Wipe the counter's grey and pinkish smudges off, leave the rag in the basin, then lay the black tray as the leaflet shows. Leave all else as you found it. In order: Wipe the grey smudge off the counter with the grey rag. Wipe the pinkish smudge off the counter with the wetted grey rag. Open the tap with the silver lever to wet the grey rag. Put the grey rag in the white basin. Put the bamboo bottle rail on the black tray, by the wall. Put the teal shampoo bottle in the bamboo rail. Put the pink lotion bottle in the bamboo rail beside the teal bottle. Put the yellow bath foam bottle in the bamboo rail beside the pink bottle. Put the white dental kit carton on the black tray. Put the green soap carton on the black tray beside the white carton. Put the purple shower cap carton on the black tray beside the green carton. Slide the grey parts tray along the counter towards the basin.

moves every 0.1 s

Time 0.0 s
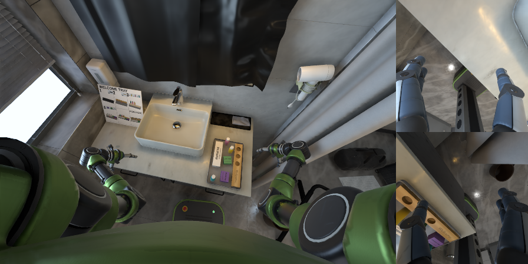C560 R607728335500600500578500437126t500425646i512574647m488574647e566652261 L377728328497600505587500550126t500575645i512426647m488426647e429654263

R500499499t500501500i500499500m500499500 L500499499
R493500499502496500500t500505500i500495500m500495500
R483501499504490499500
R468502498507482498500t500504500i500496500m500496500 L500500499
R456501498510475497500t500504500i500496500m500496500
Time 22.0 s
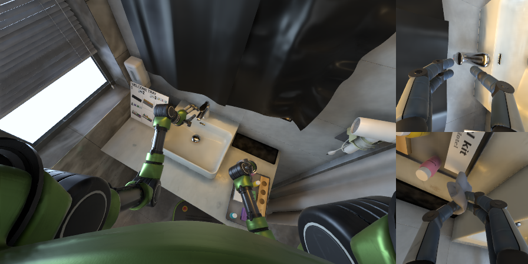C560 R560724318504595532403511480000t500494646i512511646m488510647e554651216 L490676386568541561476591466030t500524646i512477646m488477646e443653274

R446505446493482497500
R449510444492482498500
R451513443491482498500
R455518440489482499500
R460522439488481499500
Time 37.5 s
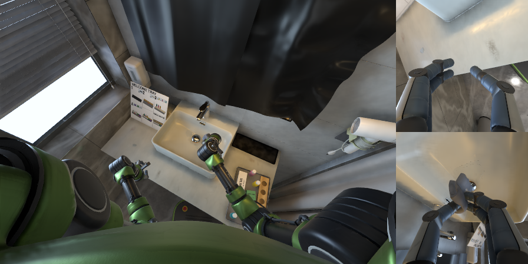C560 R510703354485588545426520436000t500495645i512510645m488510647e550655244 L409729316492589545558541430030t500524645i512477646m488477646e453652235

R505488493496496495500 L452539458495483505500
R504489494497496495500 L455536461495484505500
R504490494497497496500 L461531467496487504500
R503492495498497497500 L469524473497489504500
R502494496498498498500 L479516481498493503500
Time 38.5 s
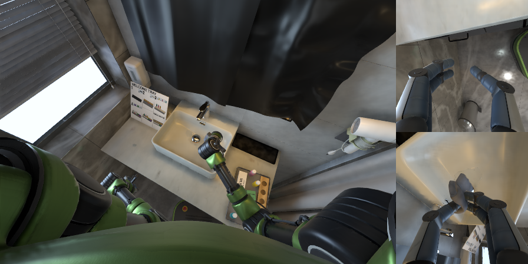C560 R512699351489591539431521431000t500495645i512510645m488510647e550655243 L389744299477591536570541442030t500524645i512477646m488477646e455653243

hold
hold
B503504505
B509512513
B516521523
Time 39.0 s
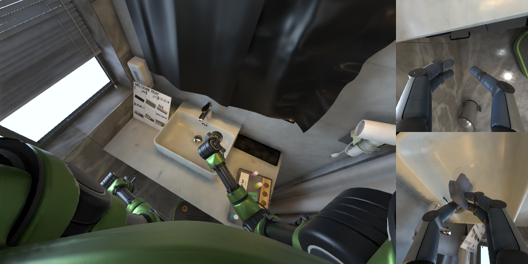C560 R511698352488591540431521431000t500495645i512510645m488510647e549655244 L388743300476590536570542442030t500524645i512477646m488477646e454653244

B522529531
B527537540
B531544547
B535550553
B538553557
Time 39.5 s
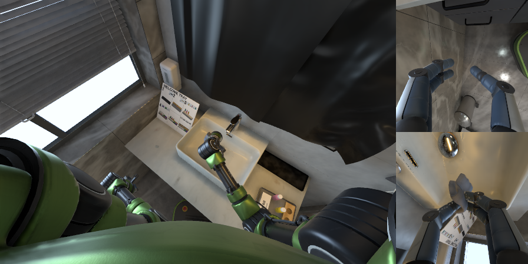C560 R512699351488591539431521431000t500495645i512510645m488510647e552655239 L389744299477590536570541442030t500524645i512477646m488477646e457653241

B539556560
B539557561
B539557561
B539555559
B537552555
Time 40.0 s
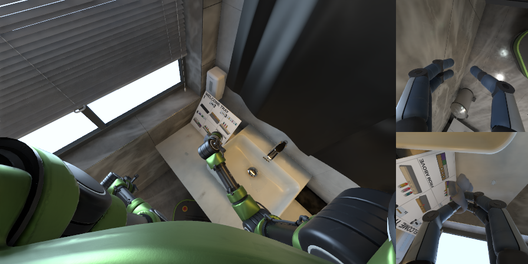C560 R512699351489591539431521431000t500495645i512510645m488510647e553655239 L389744298477591536570541442030t500524645i512477646m488477646e458653241

B533547550
B529541544
B524534537
B519526529
B513517519
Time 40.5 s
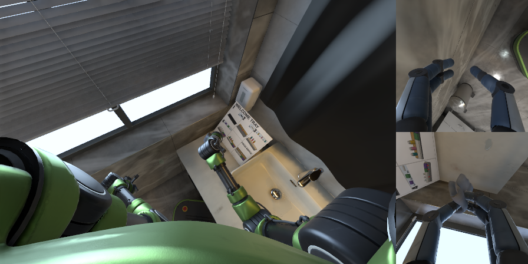C560 R513699350489591539431521431000t500495645i512510646m488510647e553655240 L390744298477591536570541441030t500524645i512477646m488477646e458653241

B507508509
hold
hold
hold
hold
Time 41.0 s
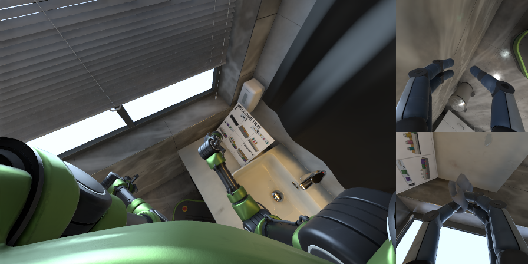C560 R512699351489591539431521431000t500495645i512510646m488510647e549655243 L389744299477590536570541442030t500524645i512477646m488477646e454653244

hold
hold
hold
hold
hold
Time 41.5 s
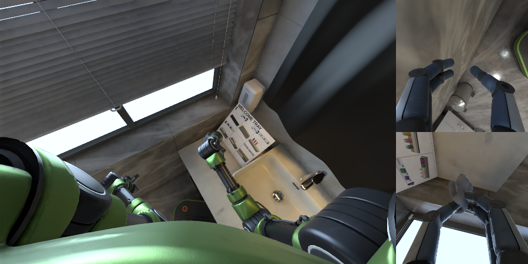C560 R512699351489591539431521431000t500495645i512510646m488510647e550655243 L389744299477591536570541442030t500524645i512477646m488477646e455653243

R501500498 L501500499
R500506499e500507500 L500506499e500507500
R500515499e500516500 L500515499e500516500
R500524499e500524500 L500524499e500524500
R500528499e500526500 L500528499e500527500
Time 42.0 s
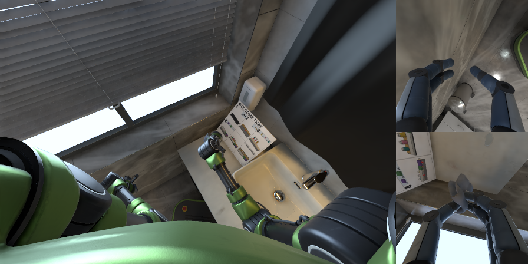C560 R512699351489591539431521431000t500495645i512510646m488510647e550654243 L389745299477591536570541442030t500524645i512477646m488477646e455652243

R501527499e500526500 L500527499e499526500
R501521499e500525500 L501522499e501524499
R501512499e500516500 Le501516499
hold
hold
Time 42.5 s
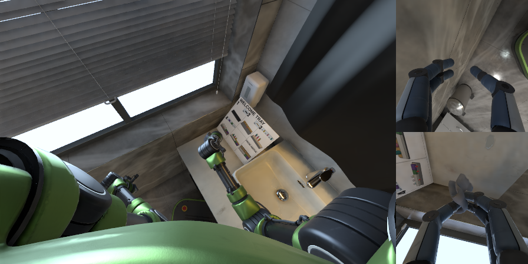C560 R512698351489591539431521431000t500495645i512510646m488510647e550655243 L389744299477591536570541442030t500524645i512477646m488477646e455653243

hold
hold
R506507504497497498500 L495496490497498500500
R513514509494493496500 L489491480494496501500
R521524515489489494500 L483486467491495502500
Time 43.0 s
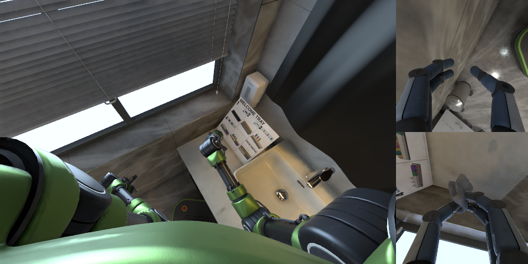C560 R515702353490593534435520426000t500495645i512510646m488510647e550655244 L387742295475592531571539442030t500524645i512477646m488477646e455653244

R524530518487486492500 L480484457489494503500
R526538519484484491500 L479484447488493503500
R524544518483482491500 L480486440488493503500
R520547514483482491500 L483490437488495503500
R514548510485482492500 L486493438489496504500
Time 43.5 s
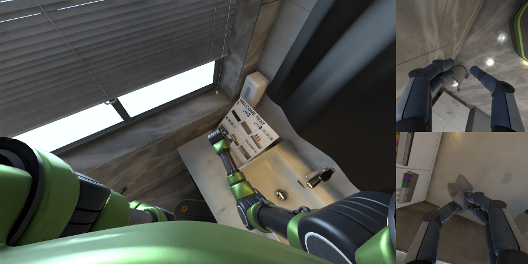C560 R525720360497600508458506410000t500495645i512510646m488509647e546654257 L378736271470594514575532442030t500524645i512477646m488477646e459653246

R508544505490487494500 L491497444491497503500
R503539501 L494498452493498503500
R501532499 L496500461494499502500
R500525498 L497500469495499502500
R500515499 L498501481
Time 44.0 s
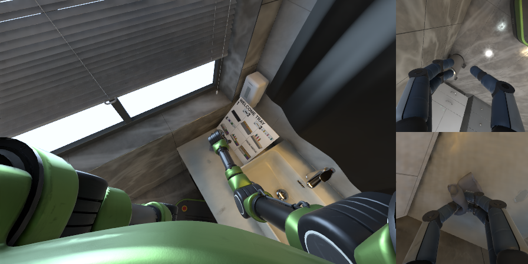C560 R526736361500600502466502406000t500495645i512511646m488509647e544652266 L375736252466594504575530441030t500524645i512477646m488477646e462652251

R500507499500500500500 L500500491
hold
R501502498
hold
R500502499
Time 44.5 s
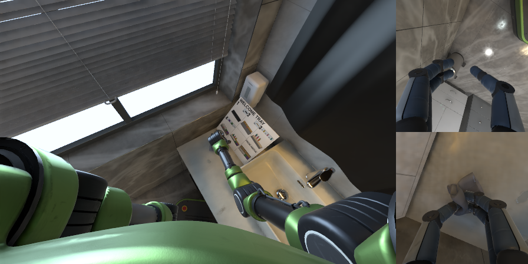C560 R526736362500600502466502406000t500495645i512511646m488509647e543652267 L375736251466594503575530441030t500524645i512477646m488477646e463652251

R497502505
R493502513
R487502524
R482502531
R481502531
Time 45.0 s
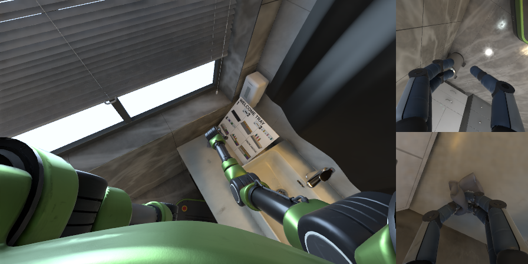C560 R521736370501600501466502406000t500495645i512511646m488509647e540649276 L375736252466594503575530441030t500524645i512477646m488477646e463652251

R485502524
R495501508
R505502491
R514502475
R520502465
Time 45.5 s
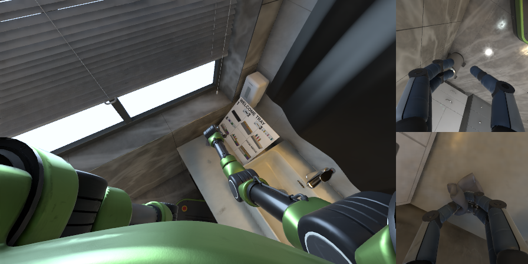C560 R521736370500600502466502406000t500495645i512510646m488509647e539647278 L375736251466594503575529441030t500524645i512477646m488477646e463652251

R521502465
R516503472
R506503489
R497504505 L500500500
R488503521
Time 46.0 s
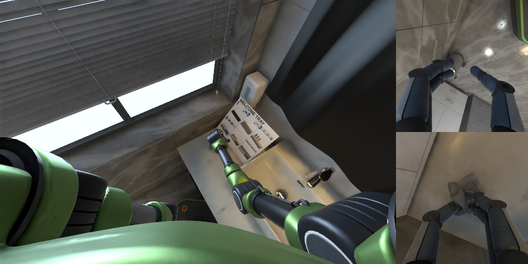C560 R524737365500600502466502406000t500495645i512511646m488509647e542651270 L375736252466594503575530441030t500524645i512477646m488477646e463652252

R482503531
R481502531
R485502524
R495502507
R504502491
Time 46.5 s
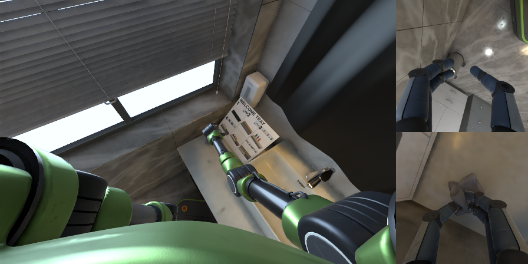C560 R519737374501600501466501406000t500495645i512511646m488509647e537645283 L375736251466594503575529441030t500524645i512477646m488477646e463652251

R514502475
R520502465
R521503464
R517503470
R511503482
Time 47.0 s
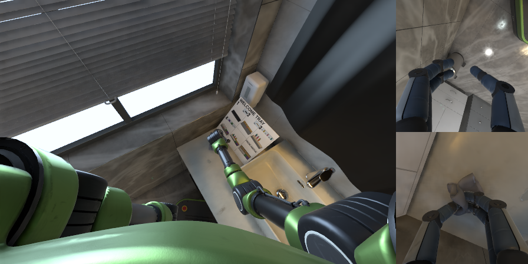C560 R525737363500600502466502406000t500495645i512510646m488509647e543651269 L375736252466594503575530441030t500524645i512477646m488477646e463652251

hold
R502503496
hold
hold
R501487498
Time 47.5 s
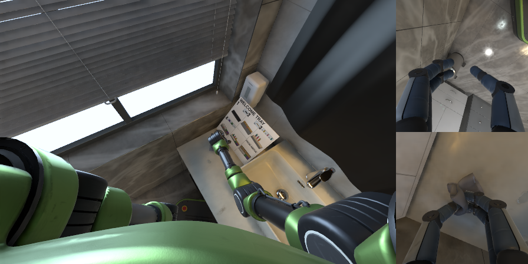C560 R526737362500600502466502406000t500495645i512510646m488509647e543651267 L375736251466594503575530441030t500524645i512477646m488477646e463652251

R501474497500501500500
R501457496504506501500
R501448492507512503500
R500440485511519505500
R499436478513523506500
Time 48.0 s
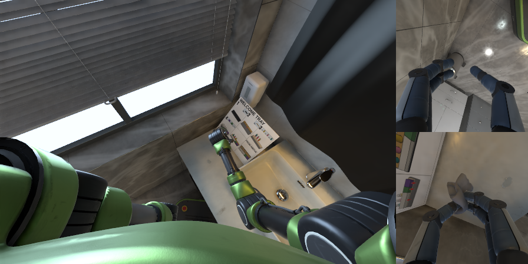C560 R526717358497599511452508413000t500495645i512510646m488509647e546654257 L375736251466594503575530441030t500524645i512477646m488477646e463652251

R499435470513525507500
R499436465512525507500
R499442463511523507500
R498449465509520507500
R499459470507516506500
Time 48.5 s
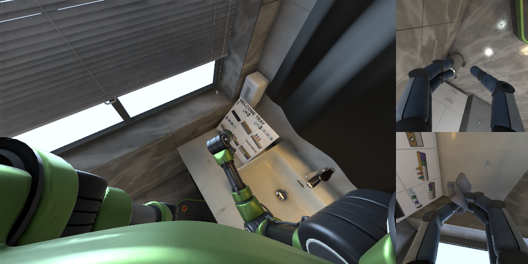C560 R525691345494595530425515436000t500495645i512510645m488510647e551655241 L375736252466594503575530441030t500524645i512477646m488477646e463652251

R499469476505512505500
R499482485503507503500
hold
R500498498500501500500
hold
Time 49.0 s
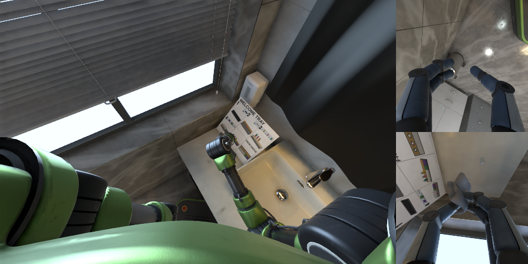C560 R525685340493594534419515443000t500495645i512510645m488510647e554655237 L375736252466594503575530441030t500524645i512477646m488477646e463652251

hold
hold
hold
hold
hold
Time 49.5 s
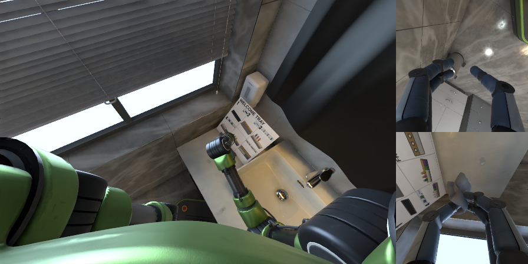C560 R525685340494594533419515443000t500495645i512510645m488510647e553655237 L375736252466594503575530441030t500524645i512477646m488477646e463652251

hold
hold
hold
hold
hold
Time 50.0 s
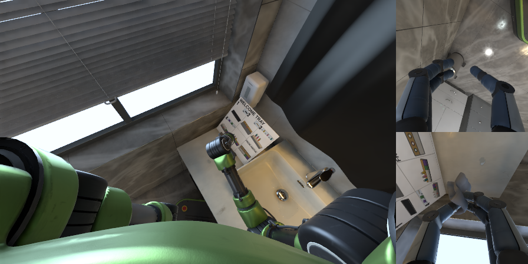C560 R525685340494594533419515443000t500495645i512510645m488510647e553655237 L375736251466594503575530441030t500524645i512477646m488477646e463652251

hold
hold
hold
hold
hold
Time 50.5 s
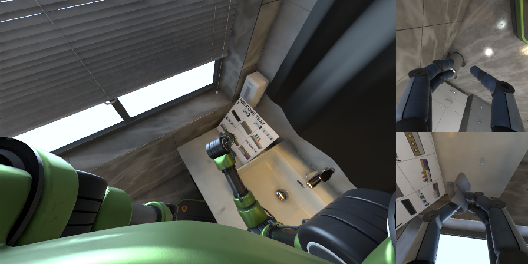C560 R525685340494594533419515443000t500495645i512510645m488510647e553655237 L375736251466594503575530441030t500524645i512477646m488477646e463652251

hold
hold
hold
hold
hold
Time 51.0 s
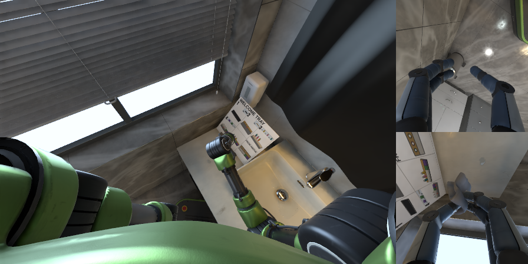C560 R525685340494594533419515443000t500495645i512510645m488510647e553655237 L375736251466594503575530441030t500524645i512477646m488477646e463652251

hold
hold
hold
hold
hold
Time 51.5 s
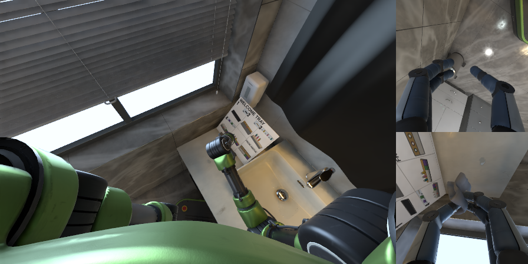C560 R525685340494594533419515443000t500495645i512510645m488510647e553655237 L375736251466594503575530441030t500524645i512477646m488477646e463652251

hold
hold
hold
hold
hold
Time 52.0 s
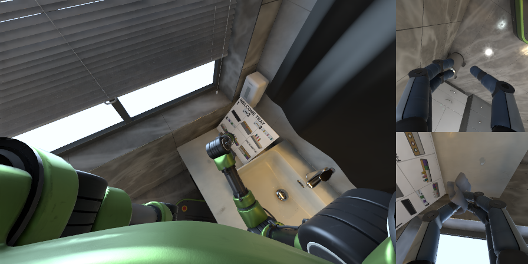C560 R525685340494594533419515443000t500495645i512510645m488510647e553655237 L375736251466594503575530441030t500524645i512477646m488477646e463652251

hold
hold
hold
hold
B499499499
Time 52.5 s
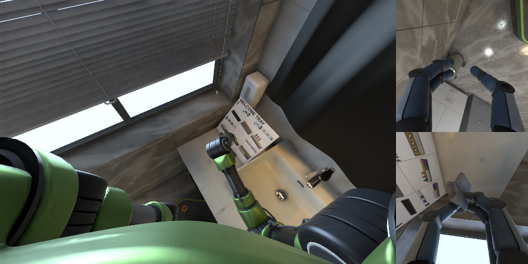C560 R525685340494594533419515443000t500495645i512510645m488510647e553655237 L375736251466594503575530441030t500524645i512477646m488477646e463652251

B496494494
B492487487
B486479480
B481472473
B476465466
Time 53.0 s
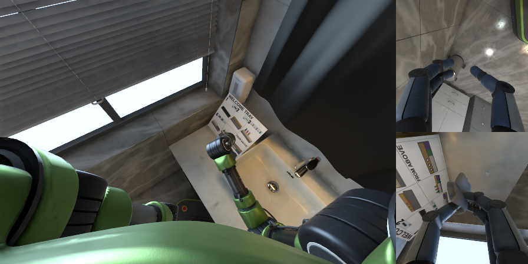C560 R526685339494594533419515443000t500495645i512510645m488510647e553655238 L376736251466594503575529441030t500524645i512477646m488477646e462652251

B473459460
B469454455
B465450450
B462447447
B460444444
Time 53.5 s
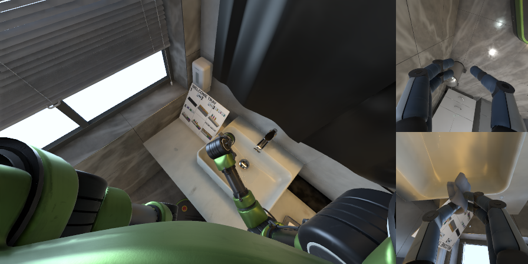C560 R525685340494594533419515443000t500495645i512510645m488510647e551655240 L375736251466594503575529441030t500524645i512477646m488477646e460652252

B459442442
B458441440
B458441440
B458442441
B460443444
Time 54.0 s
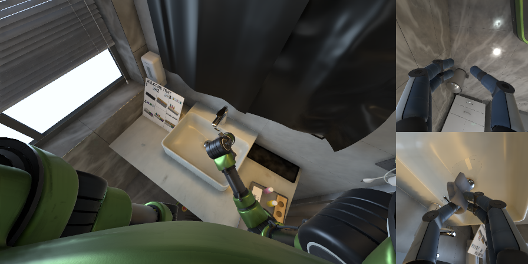C560 R525685340493594533419515443000t500495645i512510645m488510647e550655240 L375736251466594503575530441030t500524645i512477646m488477646e458652252

B462446447
B465450450
B468455454
B472459459
B476465465
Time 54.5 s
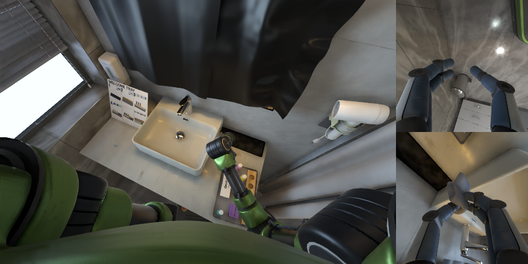C560 R525685340493594534419515443000t500495645i512510645m488510647e551655240 L375736252466594503575530441030t500524645i512477646m488477646e460652253

B481471472
B486479479
B491486486
B495493493
hold
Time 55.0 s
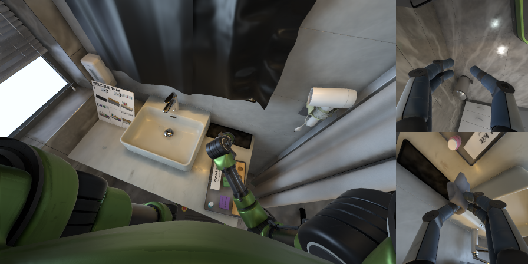C560 R524685340493594534419515443000t500495645i512510645m488510647e552655238 L375736252466594503575530441030t500524645i512477646m488477646e461652252

hold
hold
R501500499500501500500
hold
hold
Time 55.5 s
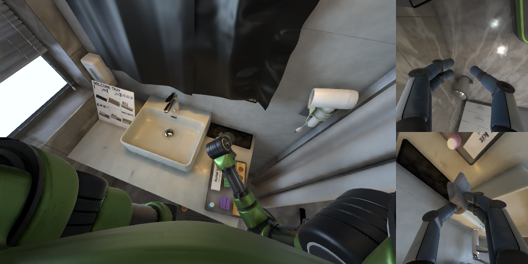C560 R525685340494594533419515444000t500495645i512510645m488510647e553655237 L375736251466594503575530441030t500524645i512477646m488477646e463652251

hold
hold
hold
R504507507498502501500
R509516514497505502500
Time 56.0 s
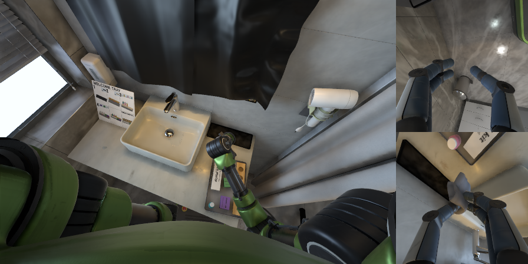C560 R526686341494594533418514444000t500495645i512510645m488510647e553655238 L375736252466594503575530441030t500524645i512477646m488477646e463652251

R515528523494508502500
R518536529492511502500
R519543533490513502500
R519549535489516502500
R518554533487517501500
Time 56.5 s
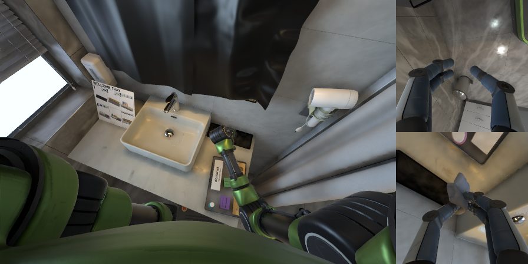C560 R533704355495598520409504459000t500495645i512510645m488510647e547654252 L375736251466594503575530441030t500524645i512477646m488477646e463652251

R515557529486519500500
R511557522485519498500
R507554515486518496500
R503547507490512496500
R502540501
